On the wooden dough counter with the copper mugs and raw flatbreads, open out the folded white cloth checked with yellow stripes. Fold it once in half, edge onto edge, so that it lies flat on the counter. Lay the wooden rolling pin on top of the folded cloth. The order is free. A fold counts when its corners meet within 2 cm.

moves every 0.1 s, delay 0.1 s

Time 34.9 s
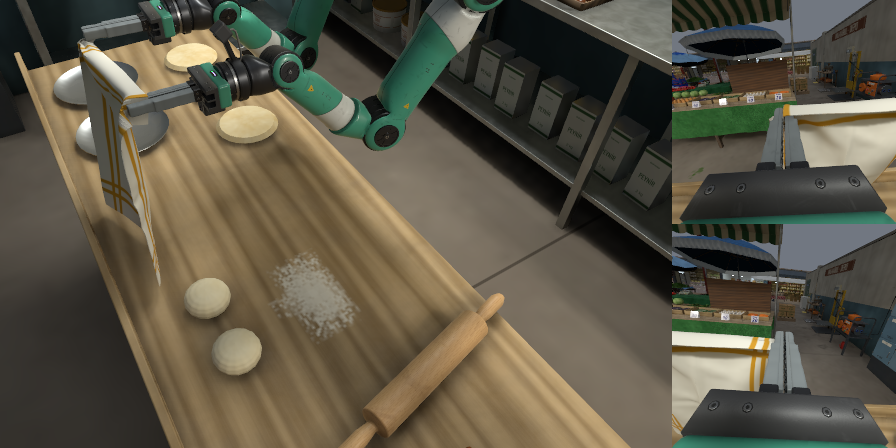C546 R390611470413498450450500587002e477652532 L422614417414498449449500586002e521653463

R536547524504499493500 L535546522506501491500
R541552527505499493500 L539549524505502491500
R544554528505499492500 L542551526505502491500
R545555529506499491500 L543552526505502491500
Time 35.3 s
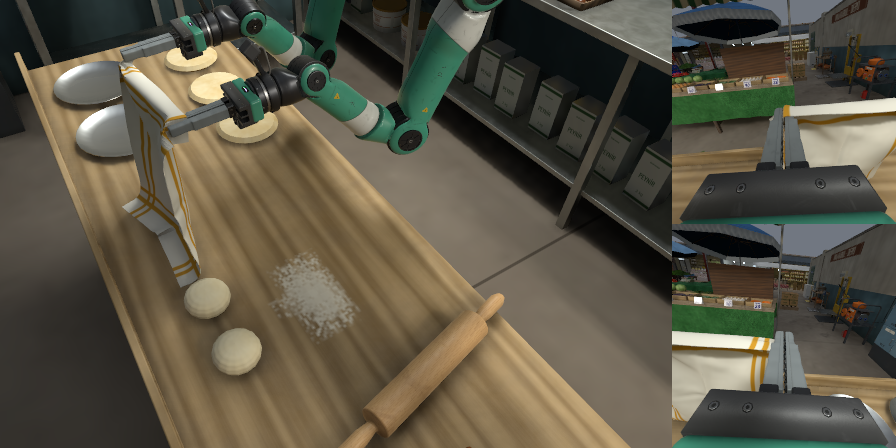C546 R401626477414507449449500586002e488659543 L433629424414509450450500587002e534659468

R544555529506499490500 L544552527506502491500
R544555529507499489500 L543552526506502490500
R544555529508499489500 L543552527506502489500
R545556529509498488500 L544554527507503488500
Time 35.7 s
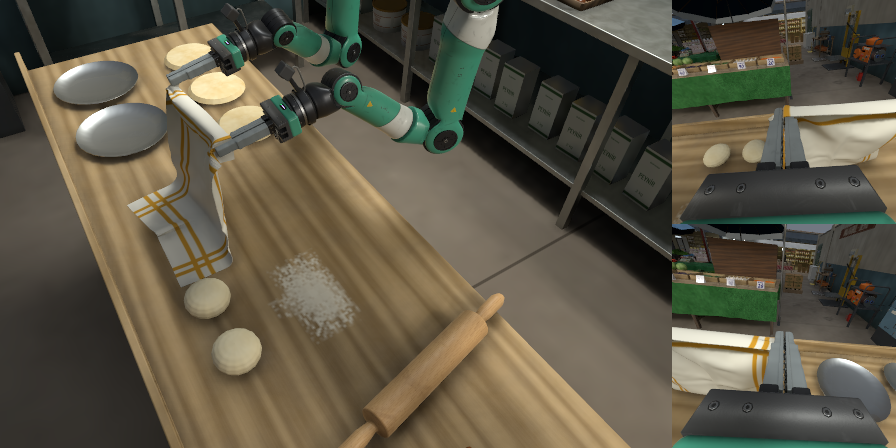C546 R417645486417520448447500585002e504662558 L448647433414521453452500588002e554662473

R546557530509498487500 L545555528507503487500
R546558530509498486500 L545555528507503486500
R546556530509498486500 L544554528507503486500
R543553529510497487500 L543550526507504486500
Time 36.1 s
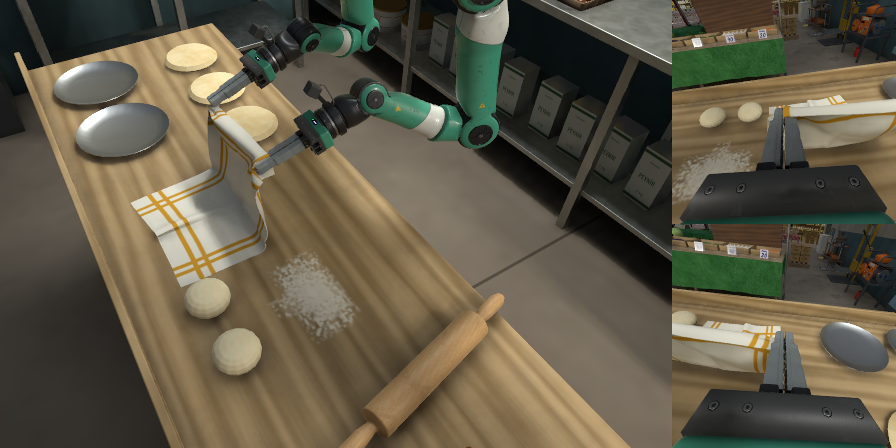C546 R433664496422537449445500584002e515659574 L463665442417537458455500589002e572660475

R541549527509497487500 L542547525507504487500
R539546526509497487500 L540544524506504487500
R538543525508496487500 L539543524506505488500
R538541525508496486500 L538541524506505487500
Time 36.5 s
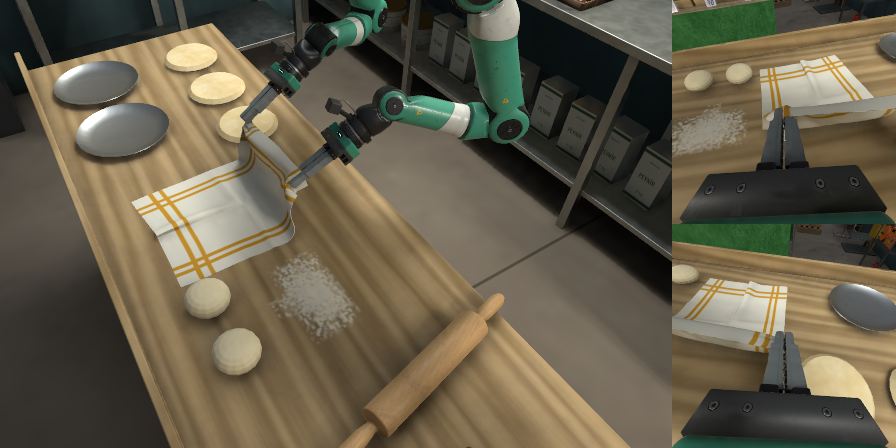C546 R447681505431553451442501582002e520654588 L477682451422553465459500591002e585656473

R538540525507496484500 L538540523506505487500
R536537523507496485500 L536536522507505488500
R531533520506496486500 L533533519507505489500
R525525516504497490500 L526526516506504491500
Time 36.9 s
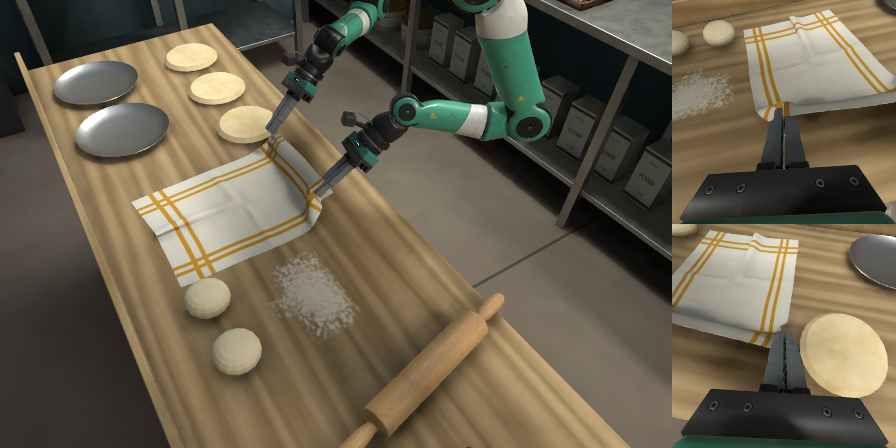C546 R460695513444568452439505579002e523649596 L489695459429565474465499594002e594652469

R518518512502498493510 L519518511505503493507
R511510508500499496508 L511510506503502496500
hold
hold
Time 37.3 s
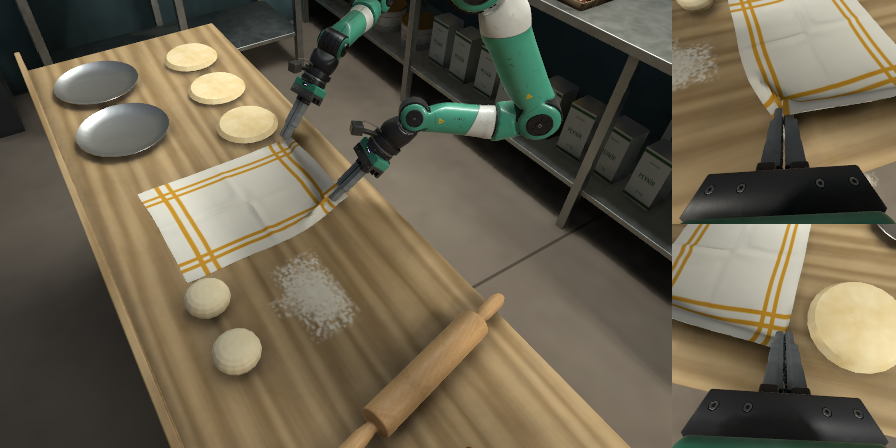C546 R467702517452574453437509577007e526646599 L496702463434572481468497595002e597649468

R500500500
L500500501
hold
hold
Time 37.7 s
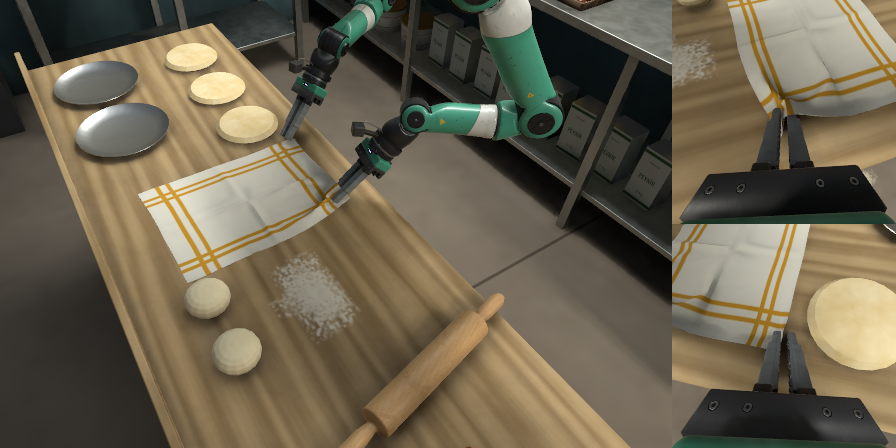C546 R467702517453574452437509577009e527646599 L497703463434573481469496595008e598649469

R500500500500500500516 L500500500500500500517
hold
hold
hold
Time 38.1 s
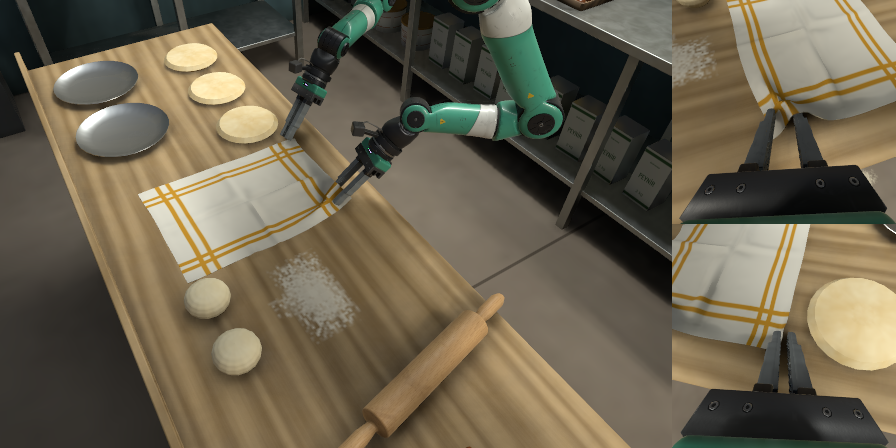C546 R467702517453574452437509577015e527646598 L497703463434573481469496595025e598649468

hold
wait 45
R500500500500500500509 L500500500500500500508
hold
hold
